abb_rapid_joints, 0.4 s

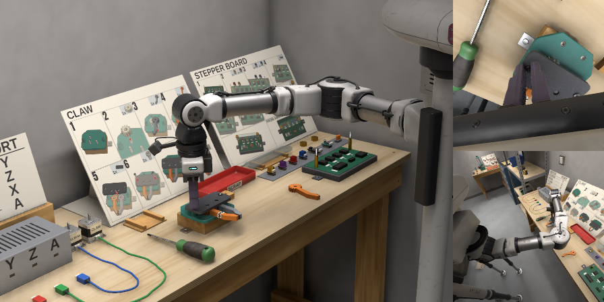R joints 1 87 -86 88 86 -93 -160, 654 387 74, 0 0 -100, 92 -39 0, 9. Torso joints 666. Camera -815 1041 796, 84 -42 -35, -46 -89 -3
MoveAbsJ [0.9,86.6,-86.3,88.2,86.4,-93.5,-160.2], vmax, fine, tool0;
g_MoveTo 9.1;
Set_torso [665.9];

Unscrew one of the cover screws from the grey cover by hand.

MoveAbsJ [0.9,86.7,-86.7,88.2,86.5,-93.1,-166.7], vmax, fine, tool0;
g_MoveTo 24.1;
Set_torso [667.7];
